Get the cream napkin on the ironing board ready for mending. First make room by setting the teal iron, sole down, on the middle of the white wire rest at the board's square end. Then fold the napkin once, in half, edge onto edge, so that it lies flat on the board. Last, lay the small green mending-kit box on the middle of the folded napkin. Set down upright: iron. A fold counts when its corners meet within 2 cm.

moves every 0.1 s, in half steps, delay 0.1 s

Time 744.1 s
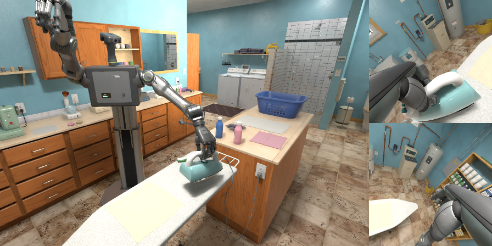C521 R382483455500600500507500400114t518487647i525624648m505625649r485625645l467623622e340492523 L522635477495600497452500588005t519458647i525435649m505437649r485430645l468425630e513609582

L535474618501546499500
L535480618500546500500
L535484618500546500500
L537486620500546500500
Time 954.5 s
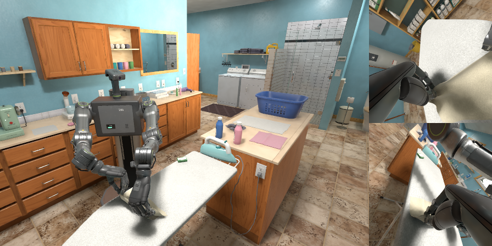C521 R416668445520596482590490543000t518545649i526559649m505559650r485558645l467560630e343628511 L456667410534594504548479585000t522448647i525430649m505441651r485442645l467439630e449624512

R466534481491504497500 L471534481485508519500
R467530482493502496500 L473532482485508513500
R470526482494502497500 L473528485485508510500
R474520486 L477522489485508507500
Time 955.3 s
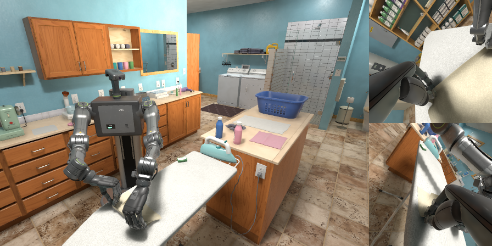C521 R409677437521595477591490541000t518545649i526559649m505559650r485558645l467560630e338632510 L448676403521597487556499583000t521448647i525430649m504442650r485442645l467439630e450631513

Lt498492497i500505499m501505498
Lt497496498i500503499m501504498
R496498507
hold
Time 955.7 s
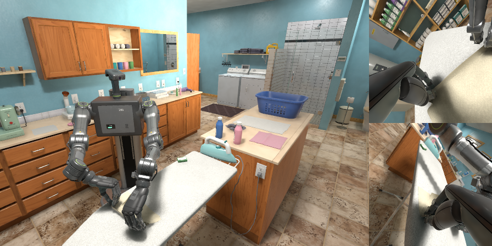C521 R408677437521595477591490541000t518545649i526559649m505559650r485558645l467560630e338630510 L447677402521597485557500582000t521448647i525430649m504442650r485442645l467439630e450634514

hold
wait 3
L497498509
hold
hold
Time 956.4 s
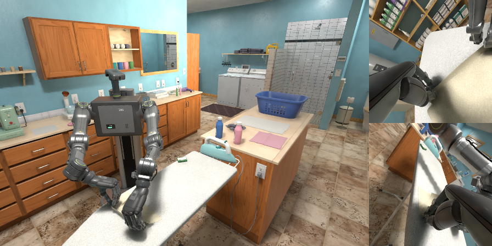C521 R408677437521595477591490541000t518545649i526559649m505559650r485558645l467560630e338630510 L447677403521597485557500582000t521448647i525430649m504442650r485442645l467439630e450634514

L499498507
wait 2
Lt497496499i500502499m501503498
L496498504t497501500i500500499m501498499r499495500l499495500
L494498503499500501500t497511501i500495500m501490499r500490500l499490500
L493496499t497518501i500492501m500485500r500477502l501483500
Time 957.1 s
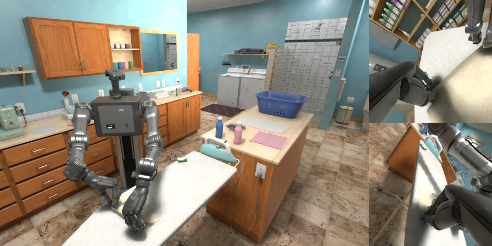C521 R408677437521595477591490541000t518545649i526559649m505559650r485558645l467560630e338630510 L447677403521597485557500582000t521448647i525429649m504441650r485441645l467438630e450635514

L491496497497498503500t497518501i500493501m500487500r500483501l501486500
L490494496497498503500m500488500r500492499l501490500
L489496497496498504500t500504500m500494500r500498498l500495500
L490496496
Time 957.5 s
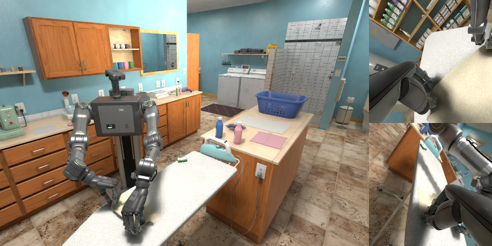C521 R408677437521595477591490541000t518545649i526559649m505559650r485558645l467560630e338630510 L446677401520597484557502582025t518467648i525422649m505425649r485422646l467421630e449633514

L490498496494498503500
L489496494493498504500
L486496495490498510500
L484494490487496513500
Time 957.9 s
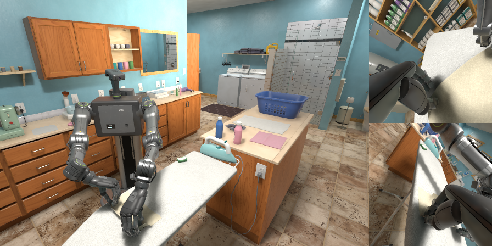C521 R408677437521595477591490541000t518545649i526559649m505559650r485558645l467560630e338630510 L445677400518597482556505583028t518467648i525422649m505422649r485421644l467419630e448632513

L481494487485494516500
L480494483482494516500
L477492483479492516500
L479490485479492513500
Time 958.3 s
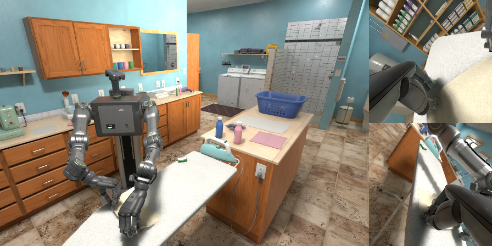C521 R408677437521595477591490541000t518545649i526559649m505559650r485558645l467560630e338630510 L442677396511596475553516583028t518468648i525422649m505422649r485421644l467419630e449635514

L479484488480492512500
L481474487483492509500
L484464490486494506500
L487454493489494503500
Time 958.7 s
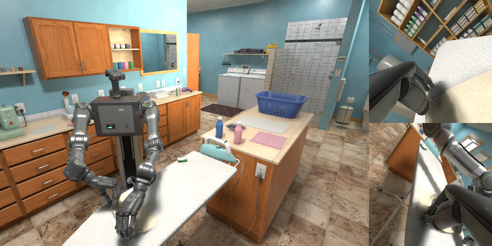C521 R408677437521595477591490541000t518545649i526559649m505559650r485558645l467560630e338630510 L439675392506593465547528583028t518468648i525422649m505422649r485420644l467419630e449641516

L489450497492496503500
L490452499494498503500
L492460500
L494470500
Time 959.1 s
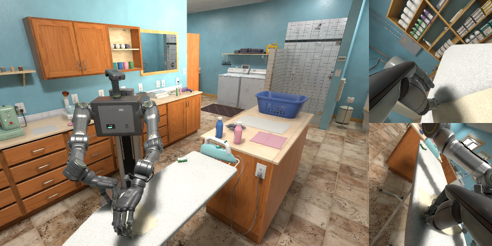C521 R408677437521595477591490541000t518545649i526559649m505559650r485558645l467560630e338630510 L438668391505592460544534583028t518468648i525422649m505422649r485420644l467419630e449641516

hold
L499490504
hold
hold
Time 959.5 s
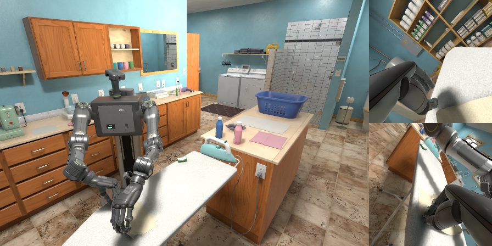C521 R408677437521595477591490541000t518545649i526559649m505559650r485558645l467560630e338630510 L437664390505591460544534583028t518468648i525422649m505422649r485420644l467419630e449639515

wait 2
Rt502518494i498492497m500496498r500502500l500501501
R493498507t501506497i499504501m500505499r500509500l499508501
R490498507497500500500t500493499i499514501m500508498r500516500l499517501
R489498506497502500500t500488499i499513499m500515500l499517500
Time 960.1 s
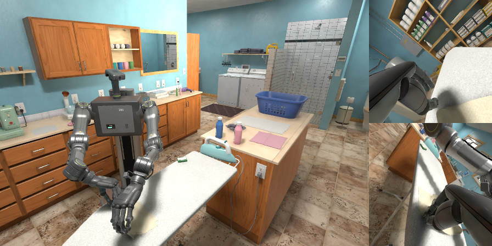C521 R408677437521595477591490541000t517546648i526561650m505561649r485563645l466565631e338630510 L437664390505591460544534583028t518468648i525422649m505422649r485420644l467419630e449639515

R486498506t500486500i499516499m500512500r500509500l501511499
R486496503497502500500t500493500i500510499m500511501r500507500l501506499
R484496504497502500500i500505500m500505500
R486496503496502501500
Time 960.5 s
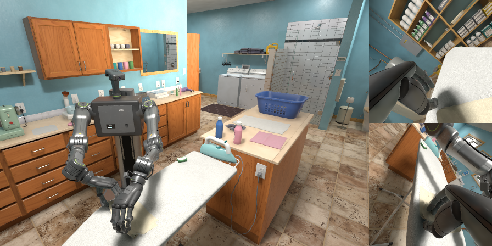C521 R406677436520595475591491540027t518533648i525578649m505577649r485578645l467581630e336635510 L437664390505591460544534583028t518468648i525422649m505422649r485420644l467419630e449640515

R484498502496502501500
R484498499494504503500
R482498496494506503500
R479496493494508503500
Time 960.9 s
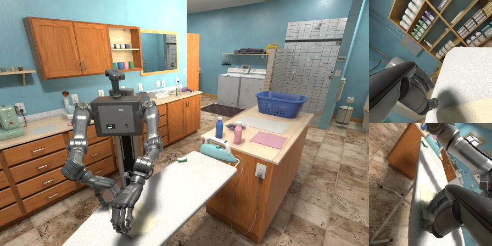C521 R404677435519594473592493539027t518533648i525578649m505578649r485578645l467581630e335637510 L437664390505591460544534583028t518468648i525422649m505422649r485420644l467419630e449640515

R477496489493508504500
R474494486493510504500
R476492485492512506500
R479486485493512504500
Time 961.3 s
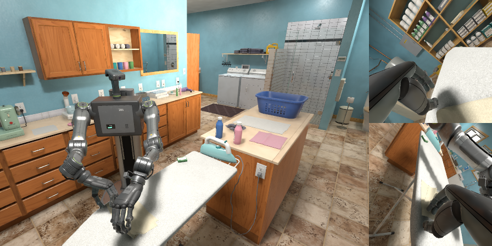C521 R401677433515594468594496534027t518533648i525578649m505578649r485578645l467581630e334640511 L437664390505591460544534583028t518468648i525422649m505422649r485420644l467419630e449640515

R481478487494512503500
R484470490496510501500
R486458495497510503500
R486448497499512501500
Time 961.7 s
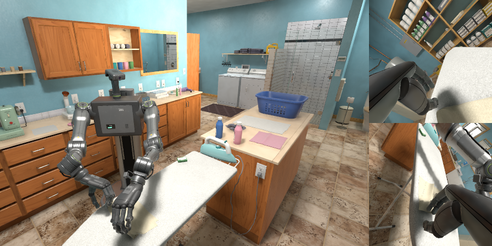C521 R398674430511593465596499528027t518533648i525578649m505578649r485578645l467581630e332642511 L437664390505591460544534583028t518468648i525422649m505422649r485420644l467419630e449639515

R482436502503516500500
R475426503507520501500
R463418506513526501500
R455410509518530501500
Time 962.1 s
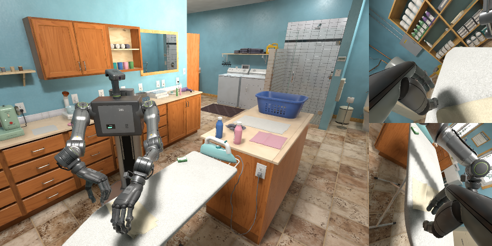C521 R395664429507594466598499519027t518533648i525578649m505578649r485578645l467581630e331640510 L437664390505591460544534583028t518468648i525422649m505422649r485420644l467419630e449640515

R446406512520536500500
R441404512523538500500
R435408512523540500500
R429414512524542498500
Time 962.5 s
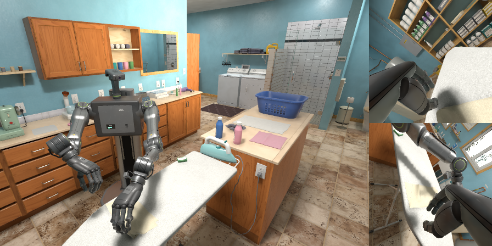C521 R386649431501597476600499499027t518533648i525578649m505578649r485578645l467581630e327635507 L437664390505591460544534583028t518468648i525422649m505422649r485420644l467419630e449640515

R425422511523542497500
R422428511520542497500
R428436511517540497500
R435446509514536497500
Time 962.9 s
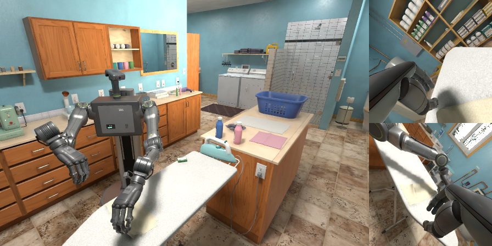C521 R374636433498599488597499475027t518533648i525578649m505578649r485578645l467581630e320630504 L437664390505591460544534583028t518468648i525422649m505422649r485420644l467419630e449640515

R451458508511528497500
R465470505508518497500
R479482504
R490490504503504500500
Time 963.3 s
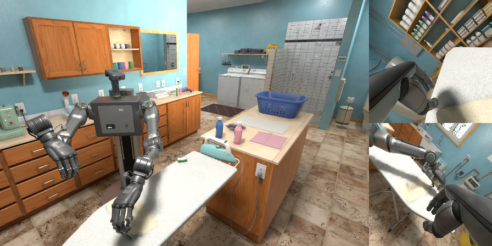C521 R366630434499600495592499460027t518533648i525578649m505578649r485578645l467581630e313627503 L437664390505591460544534583028t518468648i525422649m505422649r485420644l467419630e449640515

R496496504
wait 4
R500498503
R501498501
hold
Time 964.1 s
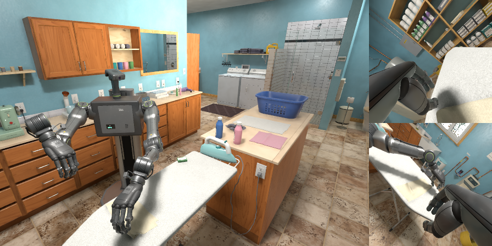C521 R366629434498600495591500459027t518533648i525578649m505578649r485578645l467581630e313627503 L437664390505591460544534583028t518468648i525422649m505422649r485420644l467419630e449640515

hold
hold
hold
L492498511503498500500t500502500i500497500m500497500r500498500l500497500
L486498520506494500500t500506500i500494500m500493500r500494500l500494500
